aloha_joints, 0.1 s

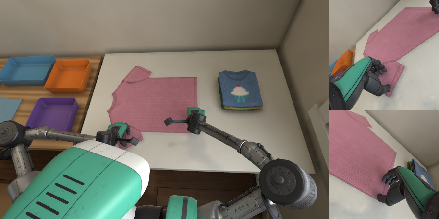R joints -5 132 24 126 77 -41 71, 550 -205 806, 0 0 -100, 100 6 0, 38, tips 15 20 124, 21 73 125, 4 73 125, -12 75 122, -28 76 109. L joints 123 46 -93 140 62 -92 97, 452 76 809, 0 1 -100, -100 -6 0, 38, tips 15 -21 125, 21 -73 125, 4 -73 125, -12 -74 122, -27 -76 109. Torso joints 82. Base. Camera 89 -221 1642, 53 15 -84, 13 -99 -9
[2.139, 0.807, -1.625, 2.435, 1.078, -1.609, 1.687, 0.39, 0.015, -0.021, 0.125, 0.021, -0.073, 0.125, 0.004, -0.073, 0.125, -0.012, -0.074, 0.122, -0.027, -0.076, 0.109, -0.094, 2.306, 0.421, 2.202, 1.344, -0.719, 1.231, 0.40, 0.015, 0.020, 0.124, 0.021, 0.073, 0.125, 0.004, 0.073, 0.125, -0.012, 0.075, 0.122, -0.028, 0.076, 0.109, 0.082, 0.000, 0.000, 0.000]

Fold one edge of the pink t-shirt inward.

[2.129, 0.810, -1.634, 2.440, 1.061, -1.605, 1.691, 0.39, 0.015, -0.020, 0.125, 0.021, -0.073, 0.125, 0.004, -0.073, 0.125, -0.012, -0.075, 0.122, -0.027, -0.076, 0.109, -0.106, 2.309, 0.420, 2.205, 1.323, -0.714, 1.250, 0.39, 0.015, 0.021, 0.125, 0.021, 0.073, 0.125, 0.004, 0.074, 0.125, -0.012, 0.074, 0.122, -0.028, 0.077, 0.109, 0.082, 0.000, 0.000, 0.000]
